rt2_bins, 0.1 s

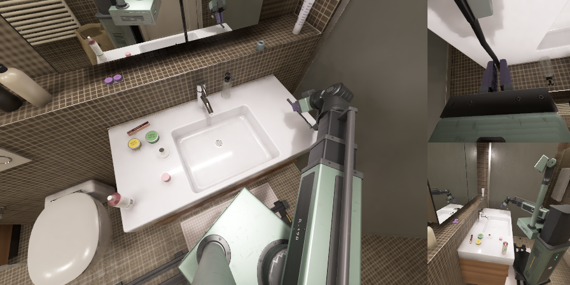R 603 270 910, 21 50 -84, -92 39 1, 9. Base. Camera 2 214 1455, 34 32 -88, 69 -73 0

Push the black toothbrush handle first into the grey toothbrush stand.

0 128 128 136 128 128 128 255 128 128 128
